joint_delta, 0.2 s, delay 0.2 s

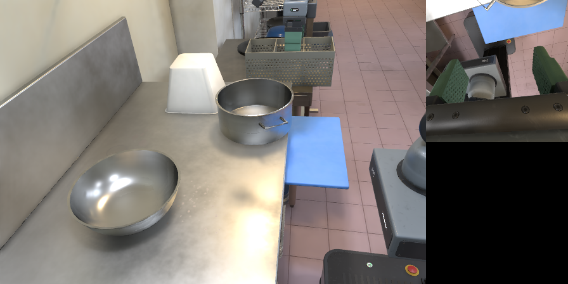R joints 28 2 94 1 83 -24, 406 -177 332, 2 1 -100, -7 -100 -2, 87. Torso joints 495. Camera 394 685 645, 24 -77 -59, -97 -22 -11

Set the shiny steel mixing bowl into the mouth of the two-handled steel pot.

R404530522540426729493
